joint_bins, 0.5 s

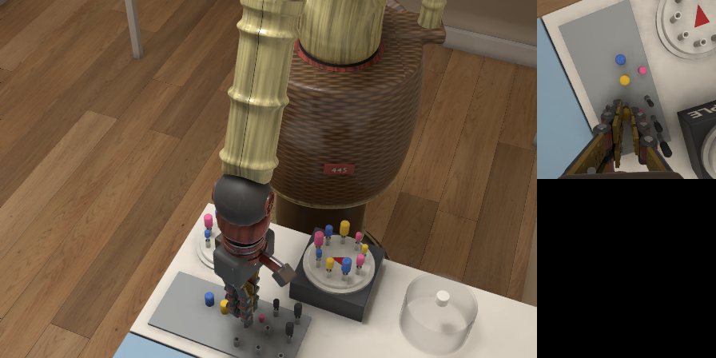R joints 21 26 37 92 0 25 109, 528 -189 62, 0 0 -100, -77 64 0, 10. Torso joints 282. Camera 1174 -181 1058, -69 3 -73, 3 100 1

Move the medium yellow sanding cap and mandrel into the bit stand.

128 134 130 125 128 124 128 0 128
